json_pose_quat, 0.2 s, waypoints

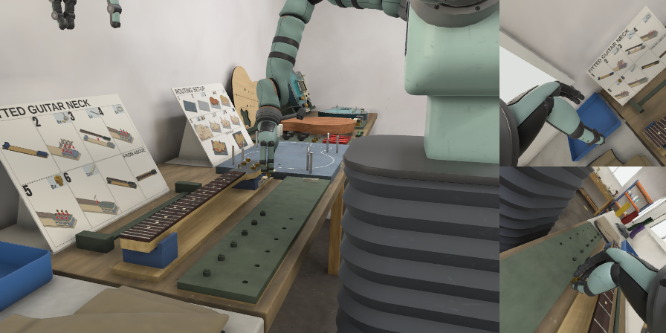R 362 -173 82, 0 1 -100, -10 100 1, 5, tips 12 30 104, 20 47 105, 5 49 105. L 501 255 389, 0 0 -100, -100 0 0, 70, tips 12 2 105, 18 -80 105, 3 -81 105. Base. Camera 77 774 329, 32 -92 -24, -94 -33 0
{"right": {"position": [0.362, -0.173, 0.082], "rotation": [0.002, -0.050, 0.999, 0.003], "gripper": 0.005, "thumb": [0.012, 0.030, 0.104], "index": [0.020, 0.047, 0.105], "middle": [0.005, 0.049, 0.105]}, "left": {"position": [0.501, 0.255, 0.389], "rotation": [0.001, -0.706, 0.708, -0.002], "gripper": 0.070, "thumb": [0.012, 0.002, 0.105], "index": [0.018, -0.080, 0.105], "middle": [0.003, -0.081, 0.105]}, "base": [0.000, 0.000, 0.000]}

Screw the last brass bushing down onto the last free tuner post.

{"right": {"position": [0.376, -0.186, 0.085], "rotation": [0.005, -0.057, 0.998, 0.001], "gripper": 0.000, "thumb": [0.013, 0.039, 0.102], "index": [0.019, 0.043, 0.104], "middle": [0.005, 0.044, 0.103]}, "left": {"position": [0.501, 0.254, 0.389], "index": [0.017, -0.080, 0.105]}}
